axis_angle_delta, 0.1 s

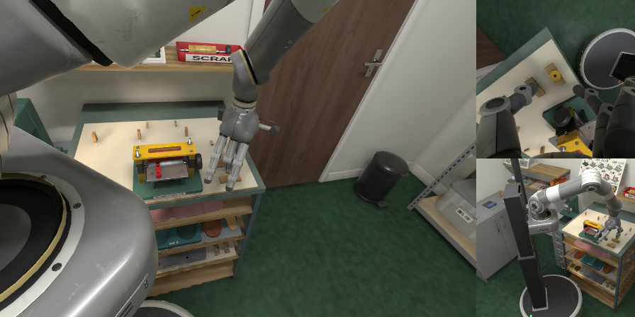R 558 0 905, -1 0 -100, -99 -12 0, 67, tips 0 -47 176, 30 123 158, 0 44 178, -30 125 157. Base. Camera 65 -191 1374, 70 26 -66, 45 -88 13

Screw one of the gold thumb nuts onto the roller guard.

position: 0.1 -0.2 -2.1; rotation: -0.06 -0.19 0.98 2.3; gripper: 6.8; thumb: 0.0 0.0 0.0; index: 0.0 0.1 -0.1; middle: 0.0 0.0 0.0; ring: 0.0 0.0 0.0
base: 0.0 0.0 0.0
